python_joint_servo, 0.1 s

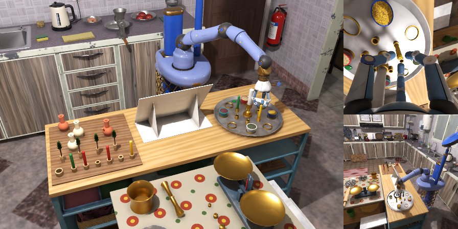R joints -38 58 -29 56 23 63 59, 652 264 127, 16 1 -99, 71 -70 11, 25, tips 0 -22 146, 17 10 146, -17 10 146. Torso joints 592. Base. Camera 1946 -710 1176, -77 25 -59, 31 95 0
arm.servo_j([-0.667, 1.004, -0.500, 0.978, 0.408, 1.097, 1.023])
arm.gripper.move(0.025)
arm.move_thumb(0.000, -0.022, 0.146)
arm.move_index(0.017, 0.010, 0.146)
arm.move_middle(-0.017, 0.010, 0.146)
torso.move(0.592)
base.move(0.000, 0.000, 0.000)

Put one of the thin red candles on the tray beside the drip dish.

arm.servo_j([-0.645, 0.965, -0.506, 0.981, 0.400, 1.131, 1.006])
arm.gripper.move(0.030)
arm.move_thumb(0.000, -0.024, 0.146)
arm.move_index(0.020, 0.012, 0.146)
arm.move_middle(-0.020, 0.012, 0.146)
